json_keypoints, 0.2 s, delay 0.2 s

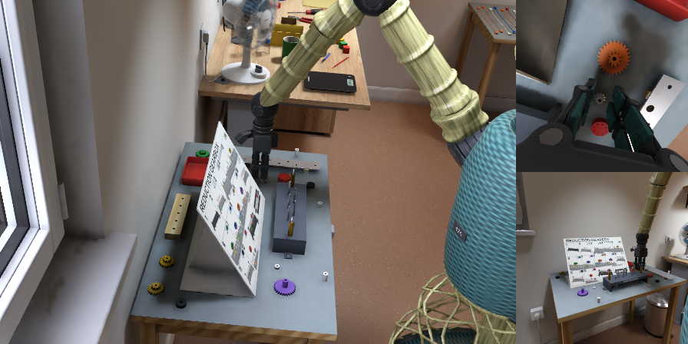R 608 -506 47, 0 1 -100, -19 -98 -1, 29. Camera 1021 1069 1123, -21 -81 -55, -98 21 7
{"arm": {"points": [608.2, -506.4, 166.7, 612.3, -481.6, 46.8, 602.9, -529.7, 46.5]}}

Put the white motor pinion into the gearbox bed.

{"arm": {"points": [608.7, -507.4, 145.9, 612.8, -482.6, 26.0, 603.4, -530.6, 25.7]}}
